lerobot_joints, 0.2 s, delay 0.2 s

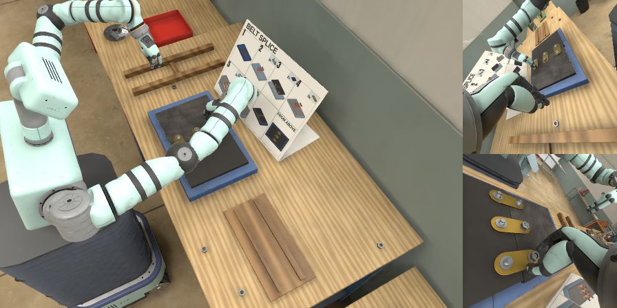R joints 100 15 -48 29 147 -126 -48, 590 17 912, 0 0 -100, -65 76 0, 19, tips 13 17 105, 13 62 105, 5 36 62. L joints 71 95 -40 112 144 -79 -6, 471 271 1004, -1 1 -100, -42 91 1, 0, tips 11 -41 102, 17 -35 103, 3 -39 104. Torso joints 159. Base. Camera 290 -717 1887, 25 50 -83, 90 -44 0
{"right_j1.pos": 99.7, "right_j2.pos": 14.5, "right_j3.pos": -48.3, "right_j4.pos": 29.4, "right_j5.pos": 146.6, "right_j6.pos": -125.6, "right_j7.pos": -48.0, "right_grip.pos": 24, "right_thumb_x.pos": 12.8, "right_thumb_y.pos": 17.1, "right_thumb_z.pos": 104.5, "right_index_x.pos": 12.9, "right_index_y.pos": 61.6, "right_index_z.pos": 105.1, "right_middle_x.pos": 5.0, "right_middle_y.pos": 36.3, "right_middle_z.pos": 62.0, "left_j1.pos": 71.3, "left_j2.pos": 95.2, "left_j3.pos": -40.5, "left_j4.pos": 112.0, "left_j5.pos": 143.8, "left_j6.pos": -78.8, "left_j7.pos": -6.1, "left_grip.pos": 0, "left_thumb_x.pos": 11.0, "left_thumb_y.pos": -41.4, "left_thumb_z.pos": 101.7, "left_index_x.pos": 17.3, "left_index_y.pos": -34.9, "left_index_z.pos": 102.8, "left_middle_x.pos": 3.4, "left_middle_y.pos": -39.1, "left_middle_z.pos": 104.0, "t1.pos": 159.5, "forward.pos": 0.0, "left.pos": 0.0, "turn_left.pos": 0.0}

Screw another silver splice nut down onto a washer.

{"right_j1.pos": 99.7, "right_j2.pos": 14.4, "right_j3.pos": -48.3, "right_j4.pos": 29.2, "right_j5.pos": 146.5, "right_j6.pos": -125.6, "right_j7.pos": -48.1, "right_grip.pos": 15, "right_thumb_x.pos": 12.8, "right_thumb_y.pos": 22.1, "right_thumb_z.pos": 104.5, "right_index_x.pos": 12.9, "right_index_y.pos": 57.6, "right_index_z.pos": 105.1, "right_middle_x.pos": 4.9, "right_middle_y.pos": 36.5, "right_middle_z.pos": 62.0, "left_j1.pos": 71.3, "left_j2.pos": 95.2, "left_j3.pos": -40.5, "left_j4.pos": 112.0, "left_j5.pos": 143.8, "left_j6.pos": -78.8, "left_j7.pos": -6.1, "left_grip.pos": 0, "left_thumb_x.pos": 14.4, "left_thumb_y.pos": -47.0, "left_thumb_z.pos": 99.4, "left_index_x.pos": 17.0, "left_index_y.pos": -33.3, "left_index_z.pos": 101.9, "left_middle_x.pos": 3.6, "left_middle_y.pos": -37.2, "left_middle_z.pos": 103.0, "t1.pos": 159.5, "forward.pos": 0.0, "left.pos": 0.0, "turn_left.pos": 0.0}
